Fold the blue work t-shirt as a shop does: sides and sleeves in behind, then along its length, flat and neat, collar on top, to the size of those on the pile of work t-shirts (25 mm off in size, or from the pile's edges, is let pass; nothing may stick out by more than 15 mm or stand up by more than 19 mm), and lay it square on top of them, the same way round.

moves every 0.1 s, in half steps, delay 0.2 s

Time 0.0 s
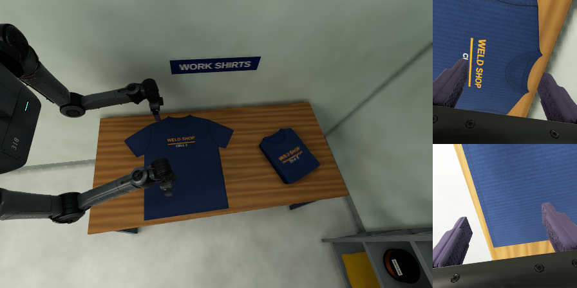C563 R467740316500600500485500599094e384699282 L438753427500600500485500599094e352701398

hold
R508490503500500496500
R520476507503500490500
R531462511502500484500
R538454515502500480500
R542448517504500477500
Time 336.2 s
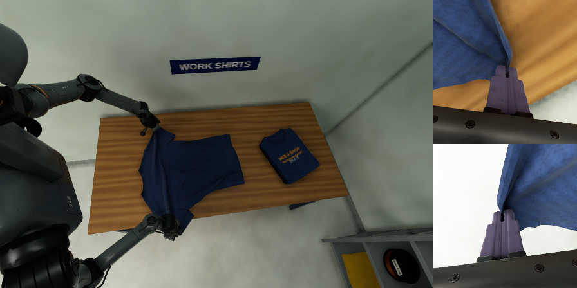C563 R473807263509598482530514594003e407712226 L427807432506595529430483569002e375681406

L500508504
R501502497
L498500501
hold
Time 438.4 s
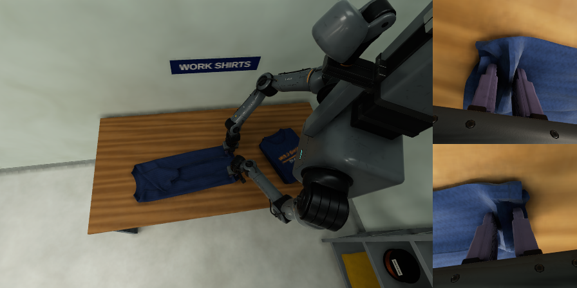C563 R550812394500600500597500525024e585687432 L556811353500600500403500475017e596713285

hold
hold
hold
R502506499500500500492 L500506496500500500492
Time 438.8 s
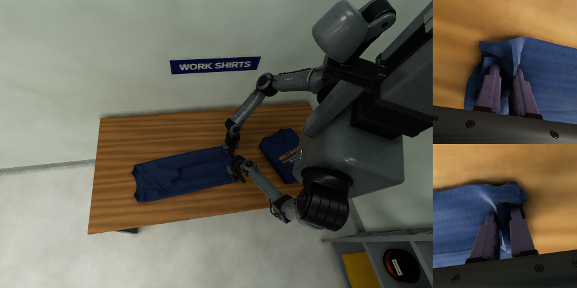C563 R550811394500600500597500525016e585687432 L556811353500600500403500475016e596713285

hold
hold
hold
hold
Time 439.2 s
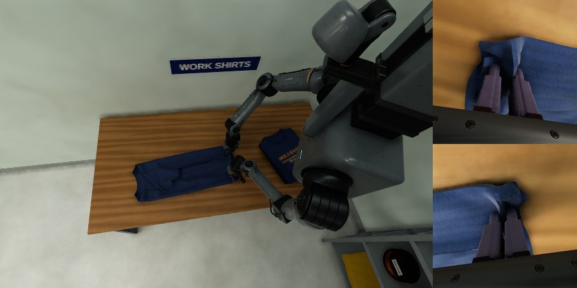C563 R550812394500600500597500526008e585687432 L556811353500600501403500475009e596713285

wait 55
R502498499 L500500496
R500492500 L503494497e506500500
R497486499 L503486497e507500497
R497480499 L502480499
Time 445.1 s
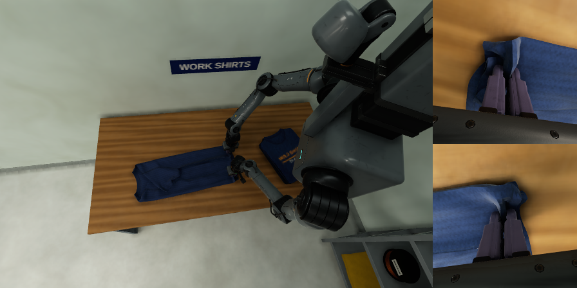C563 R550811394500600500597500525008e585687433 L556811352500600501403500475008e597713285

R496478500501500502495 L500480500
R496478500 L500480500500500500495
R497480499 L503482501
R497486499 L500484500
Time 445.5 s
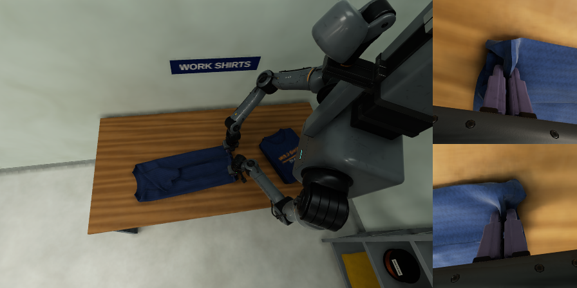C563 R550806394499600501597501526008e585685435 L556806352500600500403500475007e598714283

R497492499 L500492500
R500498500
R500500500499500498500
hold
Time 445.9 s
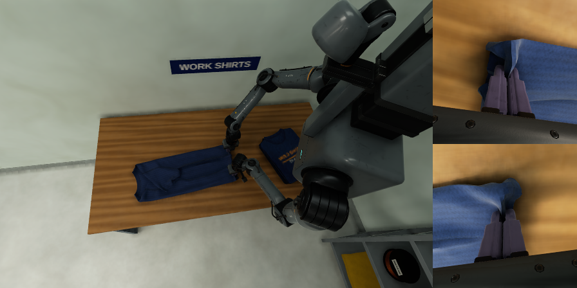C563 R549804393499600501597501525006e585684436 L556804352500600500403500475005e598714282

hold
L500500500
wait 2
R497488499498500501500 L497488499
R493474499496500500500 L495474498503500501500
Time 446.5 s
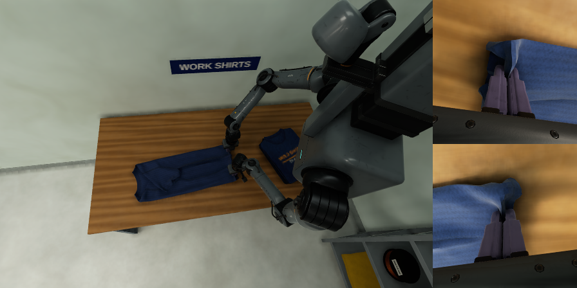C563 R549804393500600500597500525006e585684436 L556804352500600500403500475005e598714282

R489466500495500498500e491478515 L490466497505500502500
R488464496495500498500 L490464497504500500500
R484458493495500498500 L488460496504500500500
R483456496492500497500 L486456497507500501500
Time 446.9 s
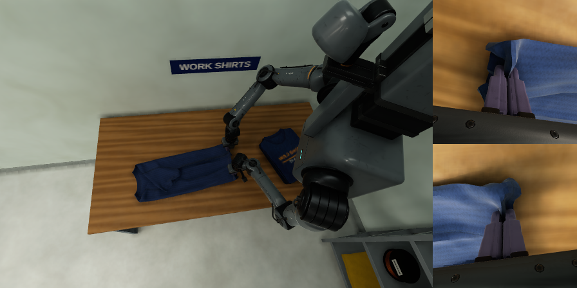C563 R547797393500600497597500525006e584680439 L554797352499600503403500475005e598714278

R479454496492500497500 L481454497507500501500
R478454494492500497500 L478454494507500501500
R473452492493500499500 L475452493507500501500
R471452492490498497500 L475452493507500501500
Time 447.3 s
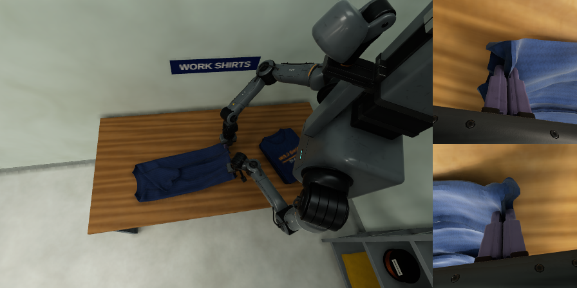C563 R542787392502600491597500525006e583675442 L550787351498600509403500475005e599714273

R467452492490498497500 L471452492510500503500
R464452491492500497500 L467452492510500503500
R463452489492500497500 L466454490509500501500
R459454491490500497500 L462454492508500503500
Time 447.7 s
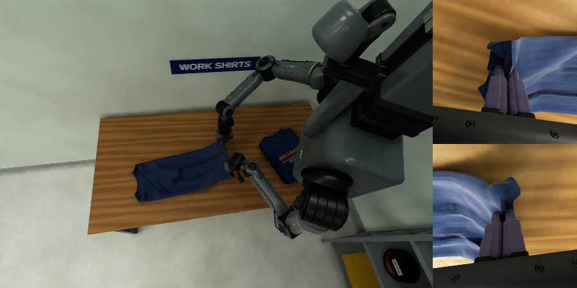C563 R535776390504599485597500525006e580670443 L544776349496599515403500475005e600713270

R458456491492500497500 L462456492508500503500
R458460487493500499500 L461460490507500501500
R458462487493500499500 L461462490507500501500
R459464491495500498500 L461464490
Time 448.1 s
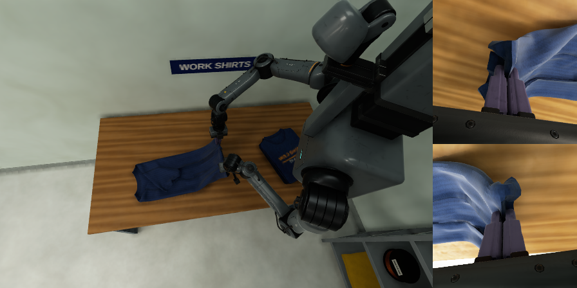C563 R526766387505598479597500525006e575666442 L536766347494598521403500475005e603713273

R457466490496500500500 L459468489504500500500
R459470489496498500500 L459470491505500502500
R461474490495498498500 L465472493505500502500
R463476489495500498500 L464476491
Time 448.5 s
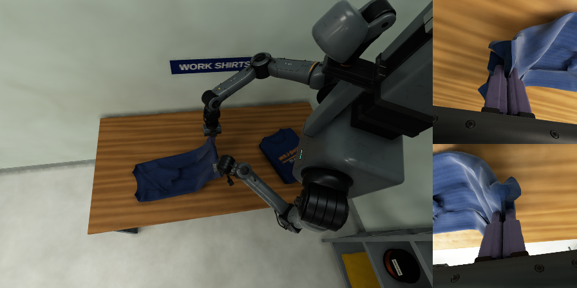C563 R517759385506597475597500525006e570663438 L527759345493597525403500475005e603713278

R468480491 L467480492503500501500
R472484494498500501500 L474484494503500501500
R483490496 L486490497
hold
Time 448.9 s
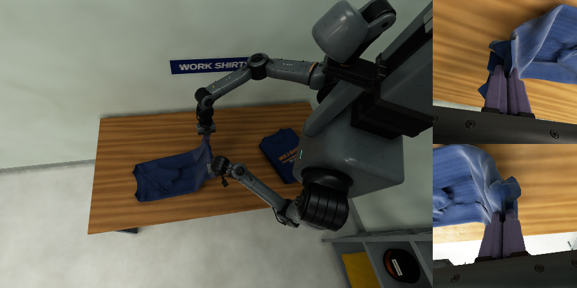C563 R510754383507596472597500525006e565661433 L520754343493596527403500475005e601713282

hold
L502502499502500499500
hold
L500500500
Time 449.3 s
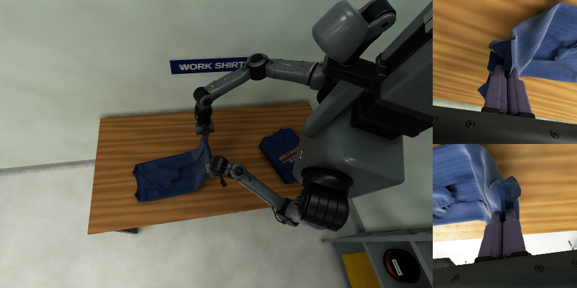C563 R509754383507596472597500525006e565660433 L519754343492596528403500475005e601713283

hold
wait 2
L498498501
hold
hold
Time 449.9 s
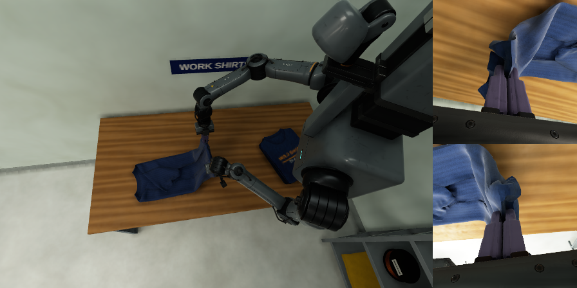C563 R509754383507596472597500525006e565660433 L519754343493596528403500475005e601713283

hold
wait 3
B503502500
B511508500
B521515500
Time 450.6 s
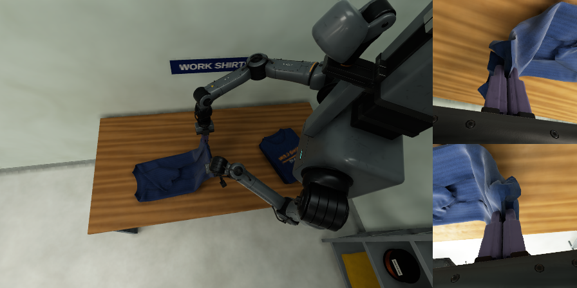C563 R509754383507596472597500525006e564660433 L519754343493596528403500475005e600713283

B532523500
R496498500499500498500 B540529500
B546533500
B549535500
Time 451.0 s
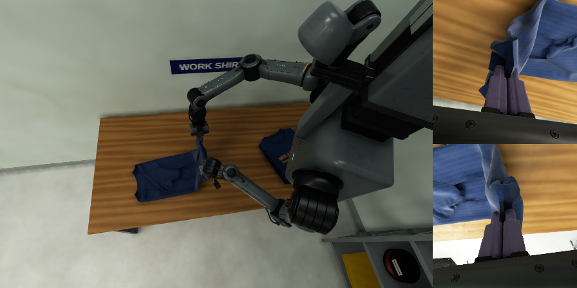C563 R497754380507596472597500525006e549660429 L507754340493596528403500475005e585713279

L500500500 B549535500
B546533500
B541530500
B534525500
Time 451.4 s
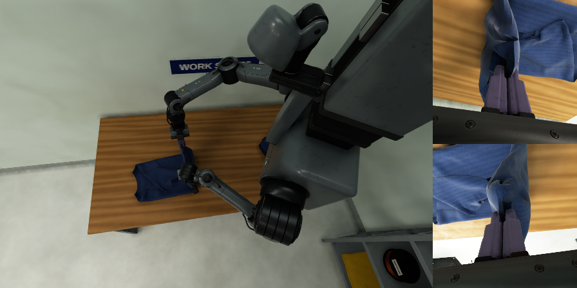C563 R471754373507596472597500525006e523660422 L481754333492596528403500475005e560713273

B525518500
B515510500
hold
R504502500
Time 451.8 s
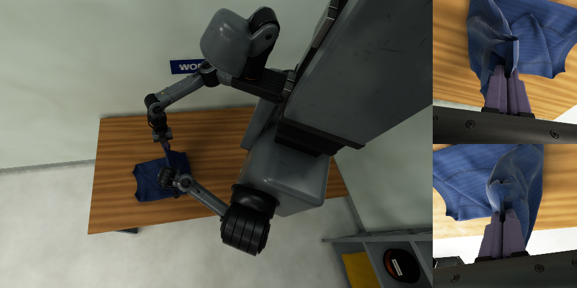C563 R454754369507596472597500525006e509660419 L464754329492596528403500475005e546713269

hold
hold
hold
hold
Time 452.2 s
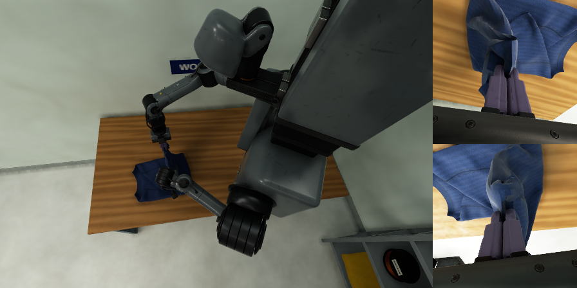C563 R454754369508596472597500525006e510660419 L464754329493596528403500475005e546713269

hold
hold
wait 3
R490508497 L492508497
R482516494503500501500 L482518494497500499500
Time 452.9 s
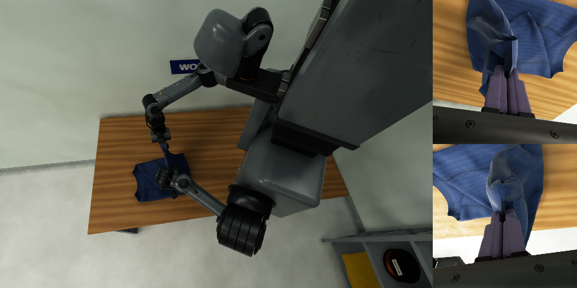C563 R454754369508596472597500525006e509660419 L464754329493596528403500475005e546713269

R475522493 L475522493
R471526492504500500500 L471524492496500500500
R468530491505500502500 L469528493496500500500
R465532488505500502500 L465532488496500500500
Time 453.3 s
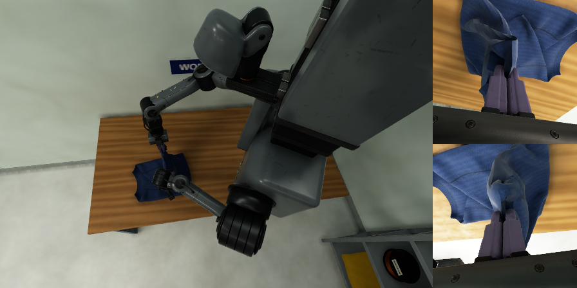C563 R449759368507596474597499525006e506662411 L459758328493596526403500475005e543713272

R466532490505500502500 L466532490497500499500
R464532491505498502500 L466532490496500500500
R467530492504498500500 L468530491496500500500
R472530490504500500500 L470526491496498500500
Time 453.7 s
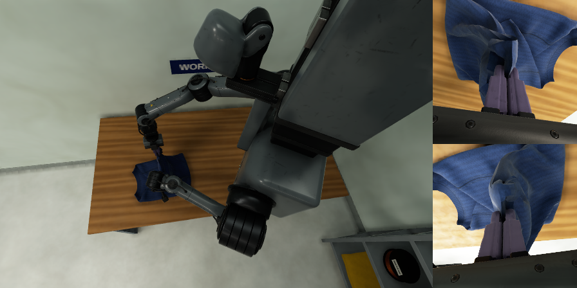C563 R441766366506597477597500525006e500664396 L452766325494597523403500475005e537713275

R475524493505500502500e494512395 L475522493497498499500
R476516495e500508442 L480518493497500499500
R483506501e502504480 L488510498
Re502502495
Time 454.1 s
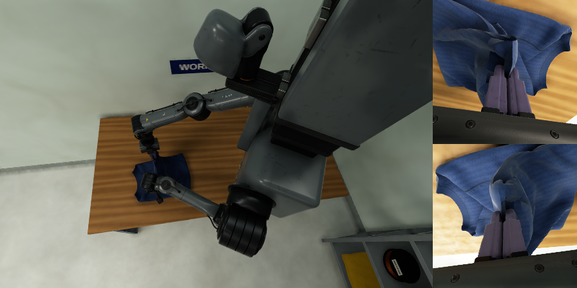C563 R436771363506598479597500525006e498666375 L446771323495598520403500475005e532713277

hold
hold
hold
hold
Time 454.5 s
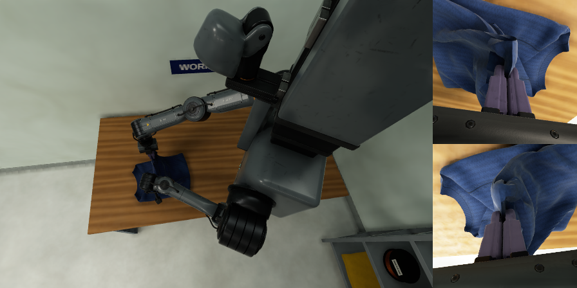C563 R435771364506598480597500525006e499666374 L446771323495598520403500475005e531713277

R501500502 L501500502
R503500501 L503502501
hold
hold
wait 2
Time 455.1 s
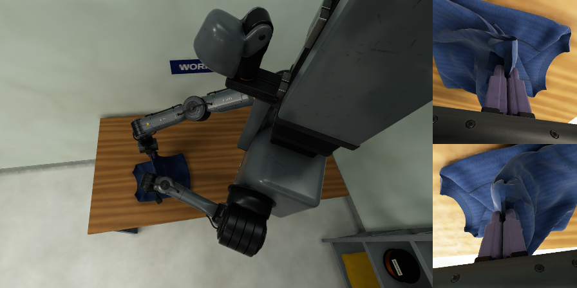C563 R435771364506598480597500525006e499666375 L446772324495598520403500475005e532713277

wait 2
R503500501 L503498501
R505500502 L504498500 B502501500
R509500501 L507500501 B503501500
R508500499 L506500500 B504502500
R511500500 L511500500 B504502500
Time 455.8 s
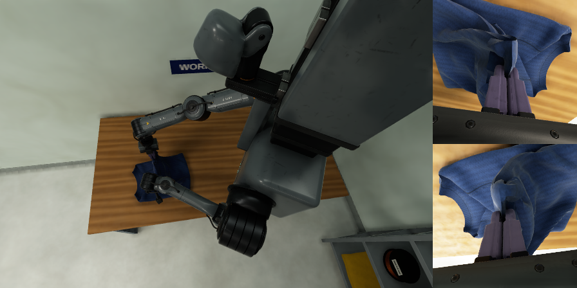C563 R436772364506598480597500525006e498666377 L446772324495598520403500475005e532713277

R511500500500500500500 L513500499 B505503500
R513500501 L514500503 B506503500
R516498502 L514500503 B507503500
R516498502 L516500502 B508504500
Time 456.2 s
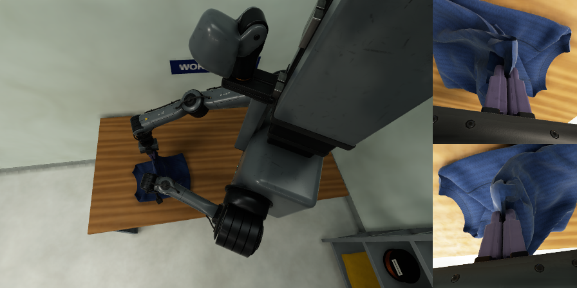C563 R436772364505598480597500525006e496665384 L447771324495598520403500475005e531713275

R518500501 L518500501 B509504500
R519500499 L519500499 B509504500
R522500502 L522500502 B510505500
R525500503 L524500501 B510505500
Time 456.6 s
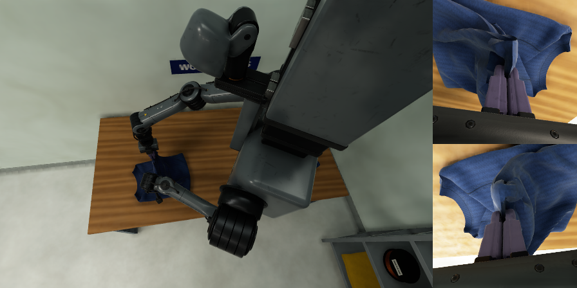C563 R436772363505598480597500525006e493665394 L446771324495598520403500475005e530713273

R524500501e517510536 L523500499 B511505500
R527500502 L525500503 B512506500
R527500502 L527500502 B512506500
R526498500 L527500502 B512506500
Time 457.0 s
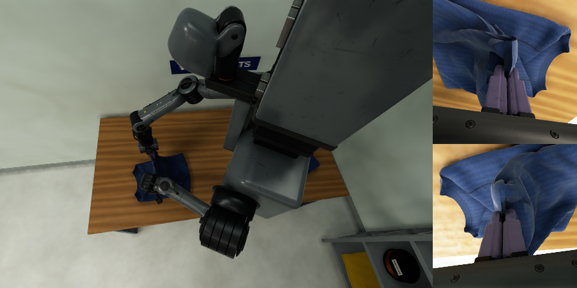C563 R436772364505598480597500525006e491667401 L446771324495598520403500475005e529713270

R531500502 L531500502 B513506500
R529500503 L531500502 B514507499
R529500503 L529500501 B514507499
R531500502 L531500502 B514507500
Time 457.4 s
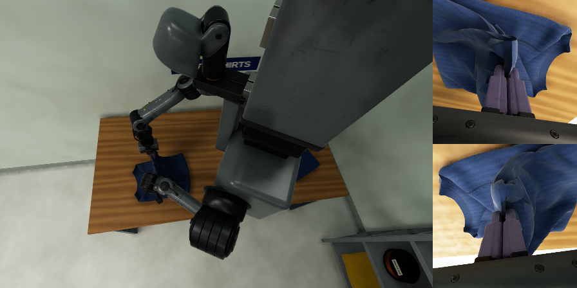C563 R436771364505598480597500525006e488667408 L447771324495598520403500475005e526713266

R533500502 L534500503 B515507500
R533500502 L533500502 B515507500
R531500502 L529500501 B515507500
R535500501 L534500503 B515507500
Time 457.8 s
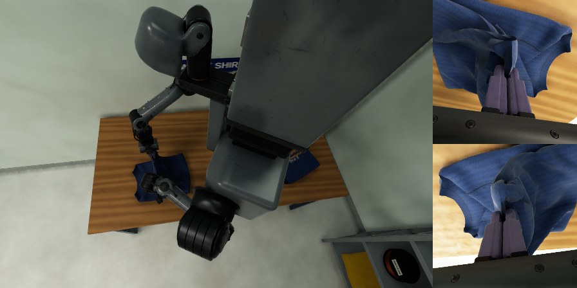C563 R436771364505598480597500525006e486668414 L446771324495598520403500475005e523713262

R533500502 L534500503 B515507500
R534500503 L535500501 B516508500
R534500503 L533500502 B516508500
R533500502 L531500502 B515507500
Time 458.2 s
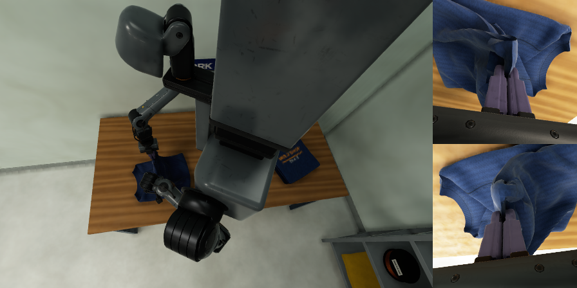C563 R436771364505598480597500525006e482669419 L446772324495598520403500475005e519712257

R533500502 L534500503 B515507500
R535502501 L536500503 B515507500
R531500502 L530500500 B515507500
R533500502 L533500502 B515507500
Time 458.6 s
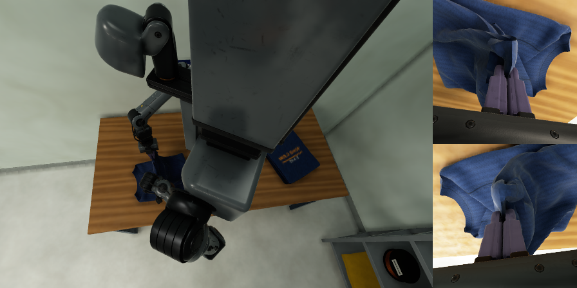C563 R436771364505598480597500525006e479670423 L446772324495598520403500475005e513711251

R534500503 L531500502 B514507500
R530500500 L529500503 B514507500
R529500503 L531500502 B514507500
R528500504e512496514 L529500501 B513506499
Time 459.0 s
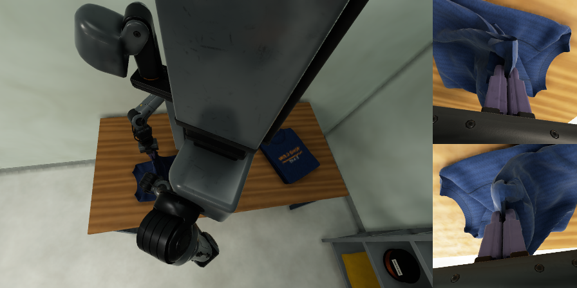C563 R436771364505598480597500525006e476670426 L446771324495598520403500475005e507710245

R529500501e512494513 L529500501e501498487 B512506499
R529500501 L529500503e499498487 B512506500
R525500503 L525500503e494498485 B512506500
R522500502 L520500501e495498487 B511505500
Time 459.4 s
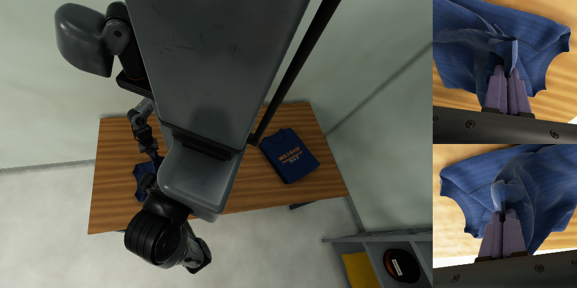C563 R436771364505598480597500525006e473670429 L446771324495598520403500475005e501710241

R522500502 L522498502e497498488 B510505500
R524500501 L524500501e495498487 B510505500
R521500498 L520500501e494498490 B510505500
R516500502 L516500502e495498493 B509504500
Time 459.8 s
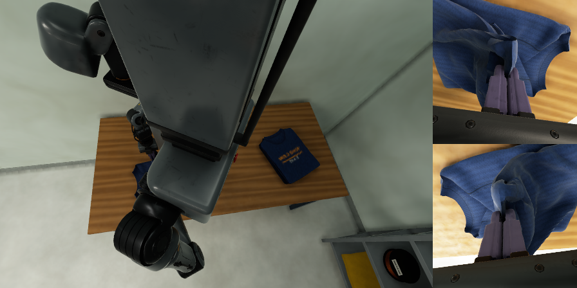C563 R436771364505598480597500525006e471670431 L446771324495598520403500475005e494710237

R517500504 L518500501e494500492 B507503500
R516500502 L518500501e494500492 B506503500
R514500498 L515500500e495500493 B506503500
R511500500 L511500500e497498497 B506503500
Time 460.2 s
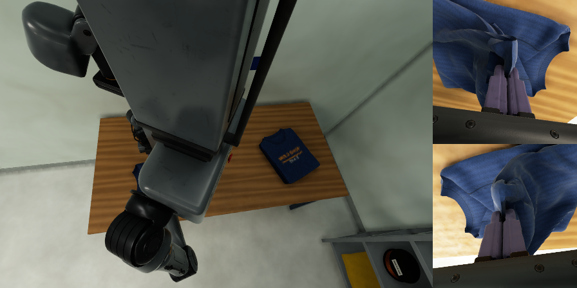C563 R436771364505598480597500525006e470670432 L446771324495598520403500475005e489709235

R510500503 L509500501e497498497 B505502500
R507500501 L509500501e497500497 B504502500
R506500500 L506500500e497500499 B503502500
R504500498 L504500498e497500499
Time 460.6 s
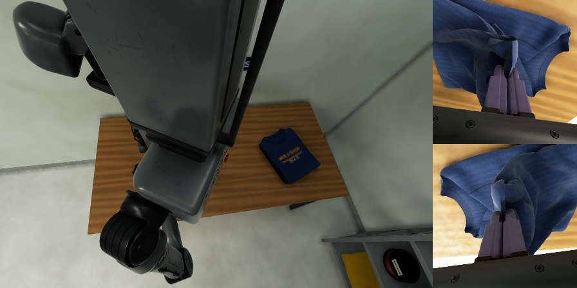C563 R435771364505598480597500525006e469670433 L446771324495598520403500475005e486709234

R504500498 L503500501e498500501
hold
hold
R498500501
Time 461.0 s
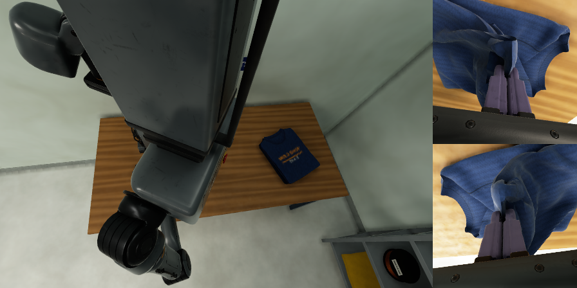C563 R436771364505598480597500525006e468670433 L446772324495598520403500475005e485709234

hold
hold
hold
R493508499502500499500 L493508499499500498500
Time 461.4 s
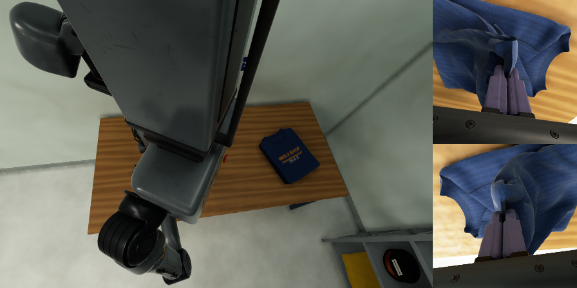C563 R435772364505598480597500525006e468670433 L446772324495598520403500475005e486709234

R486516497504500498500 L485516495498500496500
R481522497504500498500 L482520492497500497500
R480524498506500498500 L480524493497500497500
R477528496506498498500 L477528492496500495500
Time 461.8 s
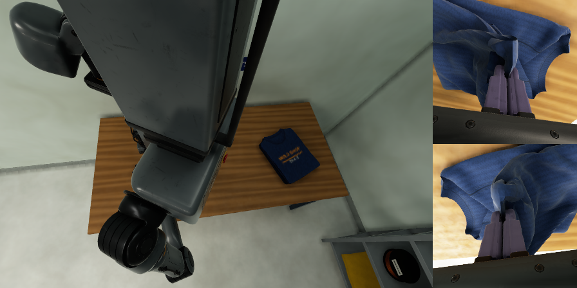C563 R433774363506598481597499525006e466672430 L444774323497598519403502475005e489709237

R476530495507498497500 L477530492496500495500
R477534496507500497500 L477534492496500495500
R477534496507500497500 L477536492495500493500
R477536496507500497500 L478536494495500493500
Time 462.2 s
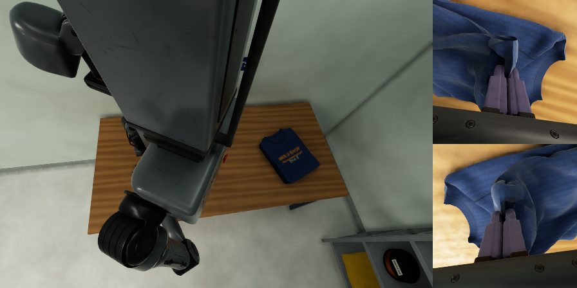C563 R428780362508599486597496526006e460675422 L439780321500599516403504475005e492709244

R476538495507500497500 L480536493495500493500
R481538495507500497500 L482538492495500493500
R483538496508498499500 L482538494495500493500
R484538498508498499500 L483538496496500495500
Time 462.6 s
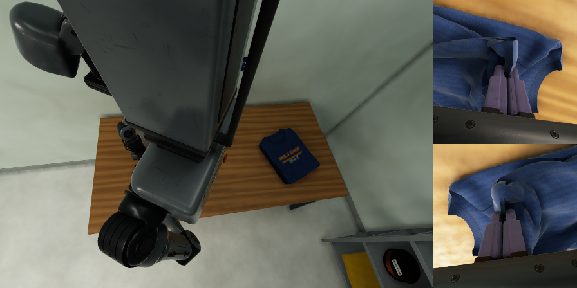C563 R423789361511599491596492525006e455679413 L435789320505599513404508475005e492710252

R484536498507500497500 L485536495496500495500
R486534497506500498500 L487534495496500495500
R488530496506500498500 L488530496496500495500
R490526497506498498500 L491526499496500495500
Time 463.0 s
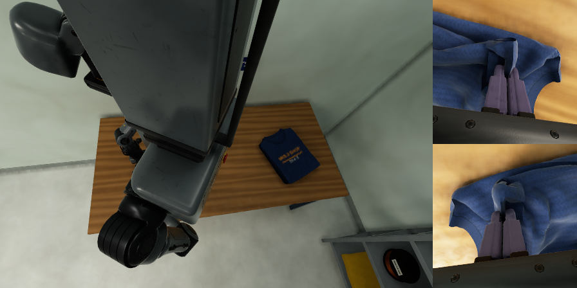C563 R420797361513599497596488525006e452683403 L431797319509599509404511475005e488712258

R493522499504498498500 L493522499
R497514499502500499500 L497512497499500498500
hold
hold
